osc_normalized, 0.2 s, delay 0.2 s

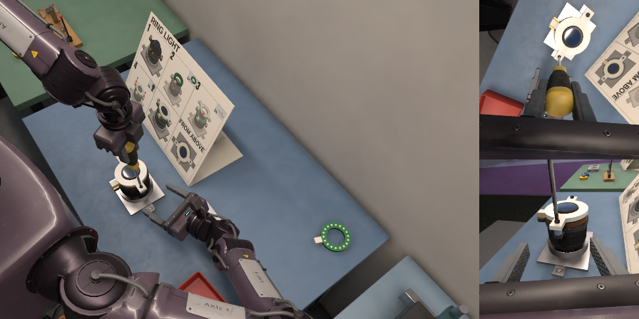R 329 -37 973, -8 97 -22, 100 8 0, 80. L 322 20 1151, 0 0 -100, 96 27 1, 28. Base. Camera 73 -474 1937, 43 32 -85, 64 -77 4

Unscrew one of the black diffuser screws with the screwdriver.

[0.000, 0.000, 0.000, 0.000, 0.000, 0.000, -0.45, -0.004, -0.001, -0.006, -0.001, 0.004, 0.549, 1.00, 0.000, 0.000, 0.000]
